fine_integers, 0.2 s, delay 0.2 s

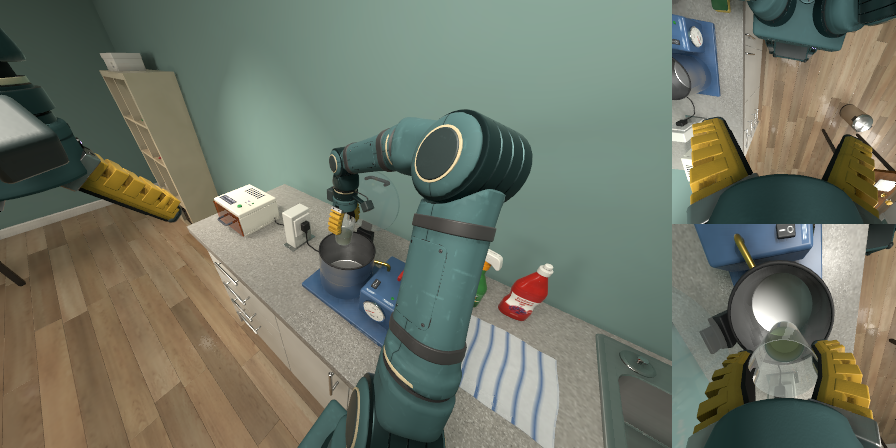R 401 -497 272, 0 0 -100, 0 100 0, 57. L 320 -37 545, 0 0 -100, 0 100 0, 87. Camera 67 -66 676, 52 -61 -60, -76 -65 0
40062,-49668,27186,-20,-31389,-15,5727,31973,-3656,54490,9,31414,-6,8696

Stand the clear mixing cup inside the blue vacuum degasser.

40144,-49602,24943,-23,-31388,-18,4830,31972,-3663,54488,10,31414,-5,8702
